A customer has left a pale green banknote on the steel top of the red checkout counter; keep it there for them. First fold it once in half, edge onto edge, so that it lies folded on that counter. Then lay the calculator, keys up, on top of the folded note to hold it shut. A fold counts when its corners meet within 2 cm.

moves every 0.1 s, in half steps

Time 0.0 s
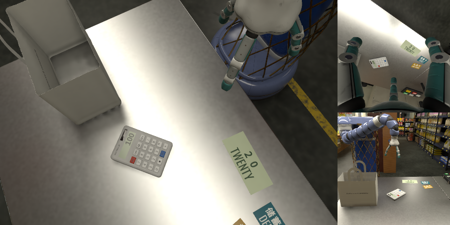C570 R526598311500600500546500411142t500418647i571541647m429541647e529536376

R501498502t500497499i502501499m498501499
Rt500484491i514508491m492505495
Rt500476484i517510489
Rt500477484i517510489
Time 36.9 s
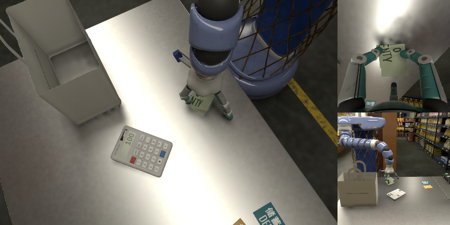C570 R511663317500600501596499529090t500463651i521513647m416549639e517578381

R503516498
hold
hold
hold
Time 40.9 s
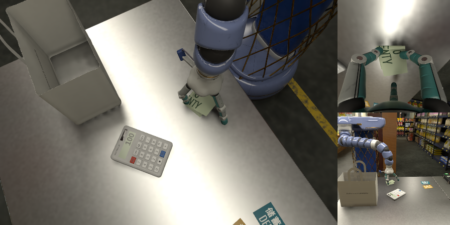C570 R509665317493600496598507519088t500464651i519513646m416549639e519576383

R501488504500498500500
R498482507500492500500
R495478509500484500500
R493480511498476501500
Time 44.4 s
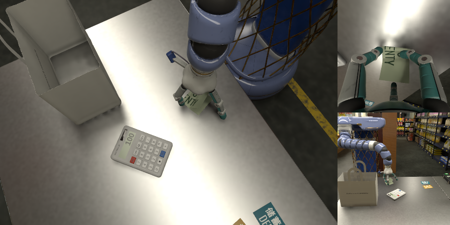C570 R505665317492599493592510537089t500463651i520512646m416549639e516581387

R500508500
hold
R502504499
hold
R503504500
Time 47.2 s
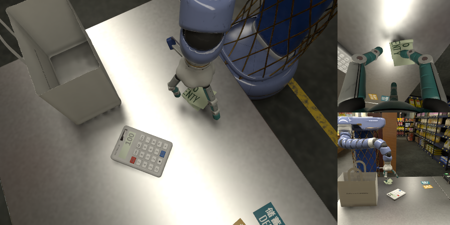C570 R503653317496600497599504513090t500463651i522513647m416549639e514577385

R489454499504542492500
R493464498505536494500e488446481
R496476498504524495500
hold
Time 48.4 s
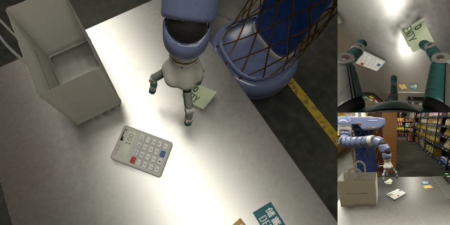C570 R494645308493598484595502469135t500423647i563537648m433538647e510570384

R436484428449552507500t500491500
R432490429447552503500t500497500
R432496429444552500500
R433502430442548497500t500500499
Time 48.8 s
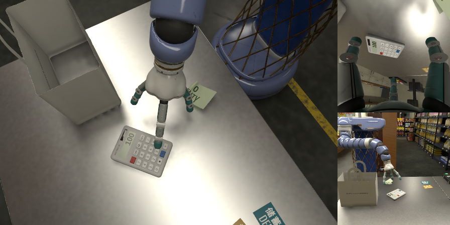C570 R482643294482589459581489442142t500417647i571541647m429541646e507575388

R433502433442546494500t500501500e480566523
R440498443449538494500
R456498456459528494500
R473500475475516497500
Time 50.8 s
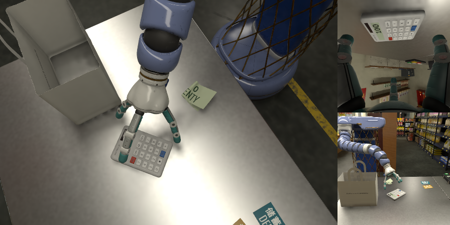C570 R471643283473574439565467431142t500402638i583548640m429541646e504587391

Ri509505493
hold
hold
hold
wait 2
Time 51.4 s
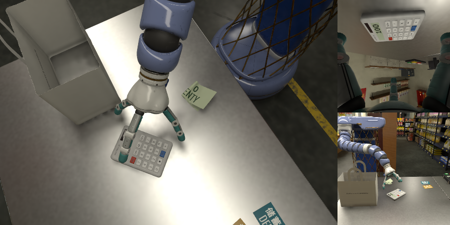C570 R471643283473574439565467431142t500397634i589551635m429541646e504587391

R498506494
R495516484
R488530471
R487540464
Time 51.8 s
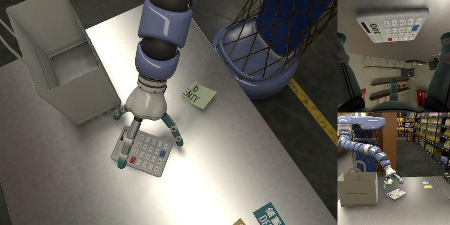C570 R469647279473574439565467431142t500397634i589551635m429541646e504587388

R486542463500500500500
R487536464
R489534470
R491534479
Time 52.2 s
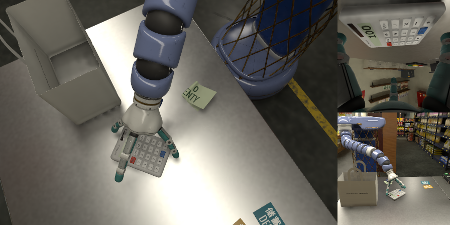C570 R466654273474575439565466432142t500397634i589551635m429541646e505589380

R495528487
R498516491
hold
hold
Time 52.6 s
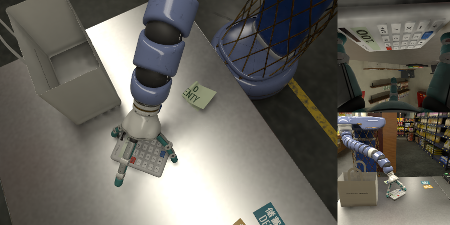C570 R466657272474574439565466432142t500397634i589551635m429541646e507591376

hold
hold
R502500503
R501500502
R501502502
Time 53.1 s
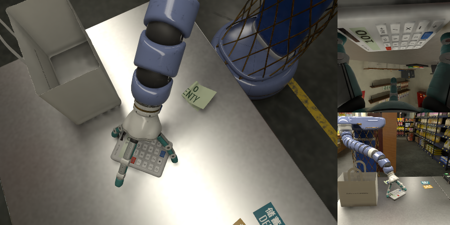C570 R466657271474574439565466432142t500397634i589551635m429541646e508592376

R501502502
R502504503
hold
R502504503
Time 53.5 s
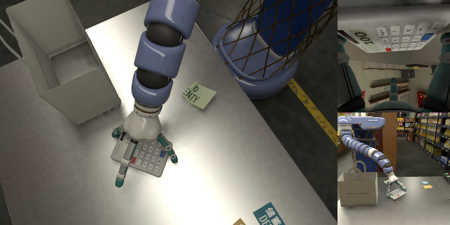C570 R466658271474574439565466432142t500397634i589551635m429541646e508592376

hold
R501504502
R501502502
R502502503
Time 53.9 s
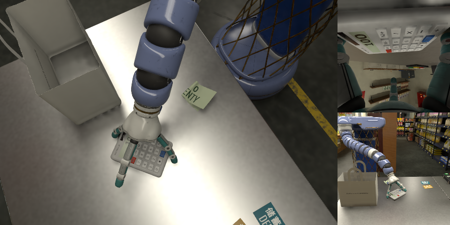C570 R465659271474574439565466432142t500397634i589551635m429541646e508593376

hold
hold
hold
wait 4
R501498504
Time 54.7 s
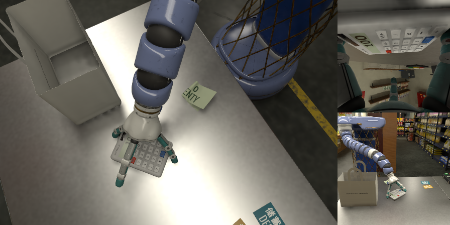C570 R466659271474574439565466432142t500397634i589551635m429541646e508593376

hold
hold
hold
Rt500497498i498499502
Rt500509507i486492510
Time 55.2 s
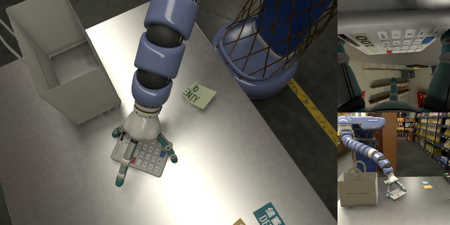C570 R466659272474574439565466432142t500397633i589551635m429541646e508593376

Rt500517511i486492509
Rt500512508i484491510
Rt500507504i485490508
Rt500504502i484487508
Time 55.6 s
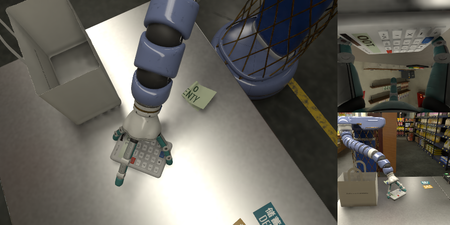C570 R465659272473574439565467431142t500405640i578547643m429541646e508593376

Rt500505503i487487507
Ri491487505
Rt500508504i494488504
Rt500509505
Ri495488504
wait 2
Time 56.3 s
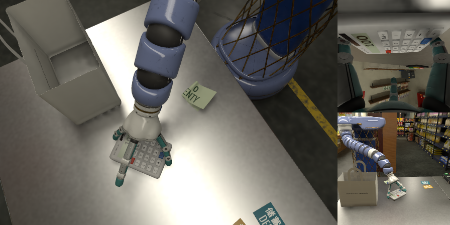C570 R466659272473575439565467431142t500404639i575546644m429541646e508593376

R504482505
R506464508
R511446514
R519442521500500500500
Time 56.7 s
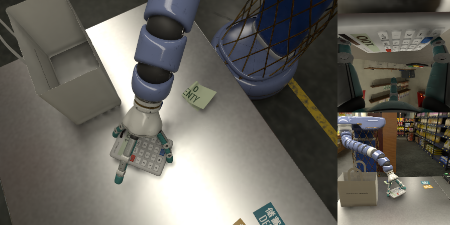C570 R467654273473574439565467431142t500404640i577546643m429541646e506590378

R522440526500502500500
R532452531502504499500
R541464539502506499500
R547474544500508500500
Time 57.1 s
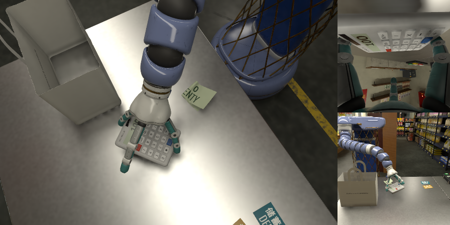C570 R472647279471575440562467429142t500404640i577546643m429541646e507586385

R554476549500510500500
R561480556502512499500e529492551
R558486551502510499500e527496545
R544494537
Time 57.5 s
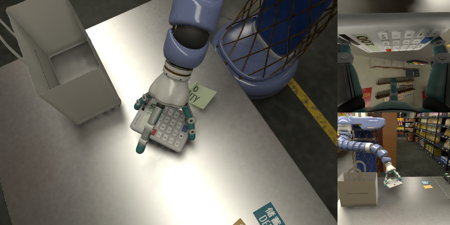C570 R482644288467575442558467425142t500404640i577546643m429541646e512586394

R527496522e516520518
R517500512500502500500e519532511
R511498511e515536509
R515488503e524536502
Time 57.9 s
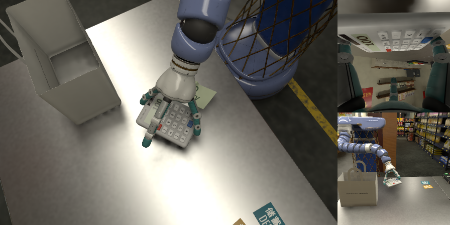C570 R484643290467575442557467425142t500404640i577546643m429541646e515590397

R520484500498500501500e535542496
R523488500e545550493
R513494507498502501500e549556495
R504510522502506499500e550560496
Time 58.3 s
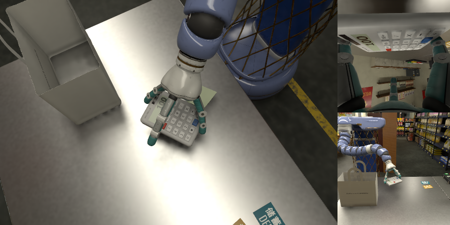C570 R487642291467574442557466425142t500404640i577546643m429541646e522598397

R501512524e543548500
R505506519501506502500e537532499
R511502514e531518501
R513498513e527514499
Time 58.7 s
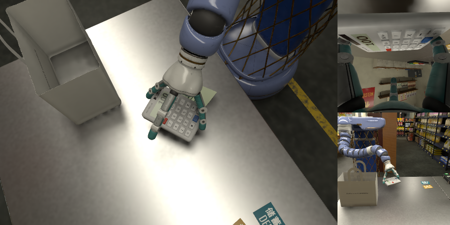C570 R488643294465575443555467423142t500405640i577545643m429541646e529605397

R514496512500504500500e533514500
R520498520500506500500e555526495
R529502528500506500500e574534498
R534504534500506500500e585536502
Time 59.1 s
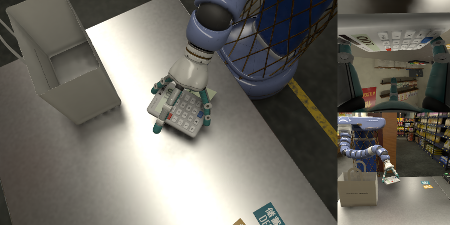C570 R491643298464575444553466422142t500405640i577545643m429541646e537609397

R537506537501508502500e590532501
R543510545501510502500e604534503
R554516557501512502500e623536511
R555518561501514502500e618532512
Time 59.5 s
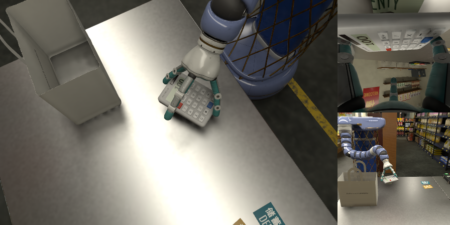C570 R499645306462575445549466420142t500405640i577545643m429541646e555615398

R550516555501512502500e601530510
R534512537502510503500e569526504
R519504518
hold
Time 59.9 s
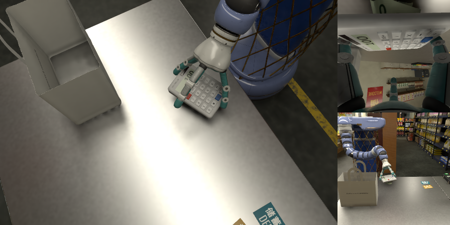C570 R504648312459575448545467417142t500405640i577545643m429541646e568620400

hold
hold
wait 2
R503498500
hold
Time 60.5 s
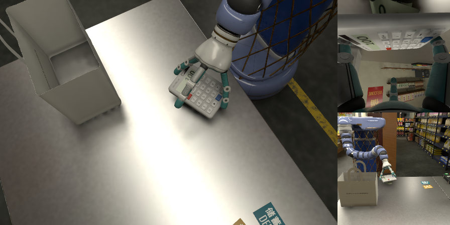C570 R504648312458575448545467417142t500405640i577545643m429541646e569620399

hold
hold
R503508500495500504500
R507520502491500507500
R510530503489500509500
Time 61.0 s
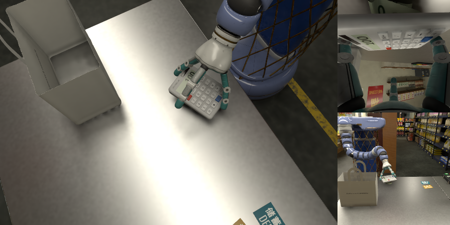C570 R504649312457573447545466417142t500407641i575542645m429541646e571622400

R510532503491500507500
R507532499
R506528495
R505520496
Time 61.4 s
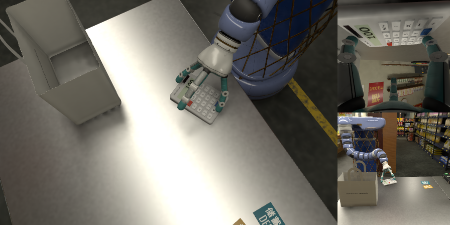C570 R505654312455569444546464419142t500412644i569535648m429541646e574627403

R504512499t500502501i498498501
R501496502t500504502i499494501
Ri500493501
R500496500t500504502i500493501
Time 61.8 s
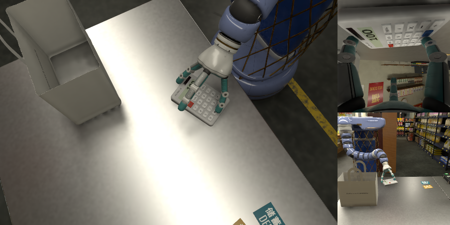C570 R505655312455569444546464419142t500412644i567535649m429541646e574627403

Ri497495501
Rt500503501i494494502
Rt500490494i506504498
Rt500477484i513508494
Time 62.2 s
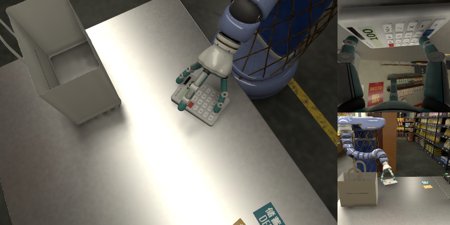C570 R505654312455569444546464419142t500408642i566533649m429541646e574627403

Rt500477484i517511492
Rt500491494i518509490
Rt500503503i515507491
Rt500507506i507505496
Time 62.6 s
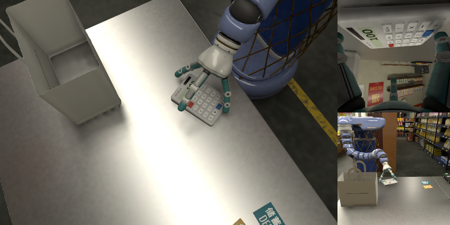C570 R505655312455569444546464419142t500395633i587544639m429541646e574627403

Rt500506504i499503500
Ri495501503
Ri494500503
hold
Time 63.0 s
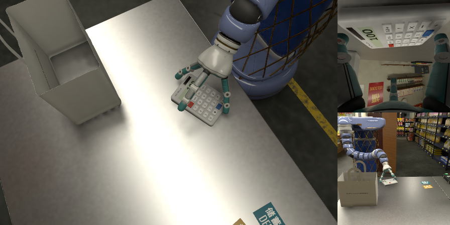C570 R505655312455569444546464419142t500400636i582546641m429541646e574627403

hold
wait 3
R500498503
hold
hold
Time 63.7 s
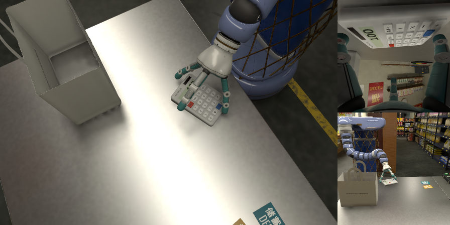C570 R505655312455569444546464419142t500400636i581546641m429541646e574627403

hold
R504482502
R506464505
R513436510
R518416516
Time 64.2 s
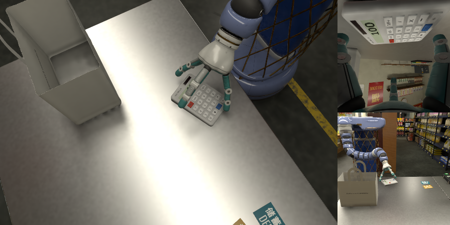C570 R506650313455569444546464419142t500400636i581546641m429541646e575624402

R524402524
R526404530
R525420529
R520440522
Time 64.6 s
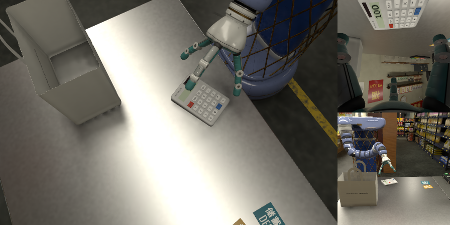C570 R510634317455569443547464419142t500400636i581546641m429541646e581614402

R511464514
hold
R504494502
hold
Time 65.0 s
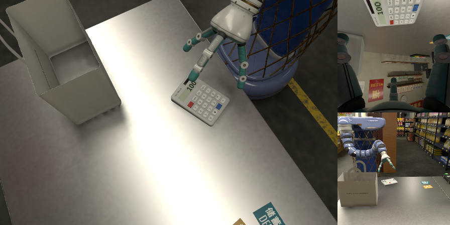C570 R511630319455569444546464419142t500400636i581546641m429541646e583612402

hold
hold
hold
hold
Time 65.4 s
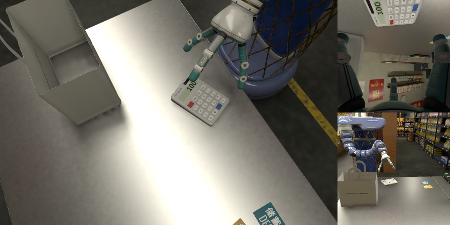C570 R511630319455569444546464419142t500400636i581546641m429541646e583612402

hold
hold
hold
hold
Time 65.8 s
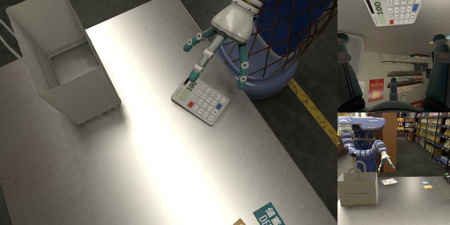C570 R511630319455569444546464419142t500400636i581546641m429541646e583612402

done
